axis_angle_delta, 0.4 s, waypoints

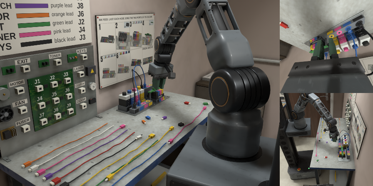R 425 -356 963, 18 -10 -98, 52 85 1, 17. Base. Camera 4 690 1301, 42 -85 -32, -90 -44 0

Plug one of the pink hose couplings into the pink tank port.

position: -6.0 9.8 -1.6; rotation: 0.51 0.54 -0.67 34.3
base: 0.0 0.0 0.0
